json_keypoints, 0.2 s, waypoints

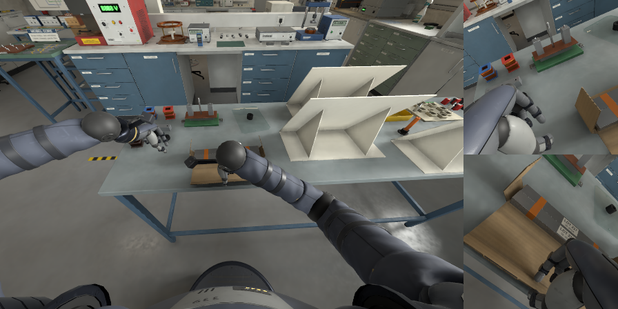R 438 26 23, -18 -2 -98, 98 11 -18, 5, tips 16 29 123, 17 54 122, 7 43 71, -10 40 63, -21 39 57. L 536 252 97, 3 -30 -95, -99 -11 0, 8, tips 15 -30 124, 15 -64 125, 7 -44 74, -10 -40 66, -21 -39 60. Base. Head 0 49. Camera 127 1 516, 66 0 -75, 0 -100 0
{"right": {"points": [459.7, 27.9, 141.1, 426.3, 24.2, 25.2, 450.6, 27.0, 20.8], "thumb": [16.0, 28.9, 123.2], "index": [17.4, 54.3, 121.5], "middle": [6.6, 43.3, 71.2], "ring": [-9.7, 39.8, 63.2], "little": [-21.1, 39.4, 56.7]}, "left": {"points": [532.1, 287.1, 211.7, 521.9, 250.2, 97.1, 549.8, 253.2, 97.0], "thumb": [15.1, -30.5, 124.4], "index": [15.4, -63.6, 125.4], "middle": [6.5, -43.6, 74.5], "ring": [-9.5, -40.5, 66.0], "little": [-21.1, -39.2, 59.8]}, "base": [0.0, 0.0, 0.000], "head": [0.000, 0.850]}

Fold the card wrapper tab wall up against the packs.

{"right": {"points": [471.9, 27.9, 140.2, 436.1, 24.8, 25.3, 455.5, 26.9, 20.9], "thumb": [15.8, 35.4, 122.0], "index": [16.3, 56.3, 122.8], "middle": [6.6, 43.3, 69.0], "ring": [-9.7, 39.8, 60.2], "little": [-20.6, 39.9, 54.8]}, "left": {"points": [533.4, 286.7, 211.4, 523.0, 249.8, 96.8, 551.1, 252.8, 96.8], "thumb": [15.4, -30.4, 124.4], "index": [14.7, -64.6, 125.8], "middle": [5.7, -43.8, 74.5], "ring": [-9.5, -40.4, 66.1], "little": [-20.8, -38.6, 59.6]}, "base": [0.1, 0.0, 0.000]}
